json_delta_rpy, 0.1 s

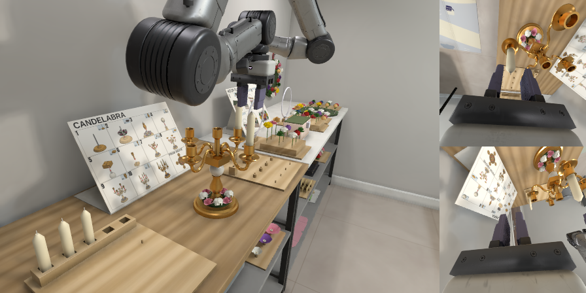R 222 -255 390, 28 49 -82, -86 50 0, 15. L 59 84 351, 2 -1 -100, 95 -32 2, 34. Base. Camera 0 749 473, 19 -92 -34, -98 -21 2

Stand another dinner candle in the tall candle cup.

{"left": {"position": {"x": 12.9, "y": 6.7, "z": 1.0}}}
